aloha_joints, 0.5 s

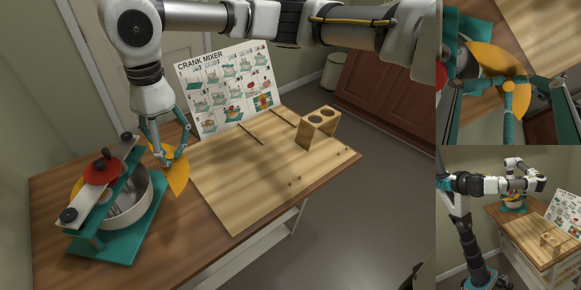R joints 75 41 -70 99 -100 102 57, 496 -131 227, -1 0 -100, -100 4 1, 11, tips 0 -12 199, 10 6 199, -11 6 199. Torso joints 491. Base. Camera 216 132 616, 35 -62 -70, -89 -45 -5
[1.312, 0.716, -1.213, 1.730, -1.737, 1.786, 1.002, 0.06, 0.000, -0.012, 0.199, 0.010, 0.006, 0.199, -0.011, 0.006, 0.199, 0.491, 0.000, 0.000, 0.000]

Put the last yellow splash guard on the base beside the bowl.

[1.441, 0.507, -1.270, 1.406, -1.729, 1.784, 1.604, 0.00, 0.000, -0.003, 0.196, -0.003, -0.002, 0.194, 0.001, -0.001, 0.194, 0.490, 0.000, 0.000, 0.000]
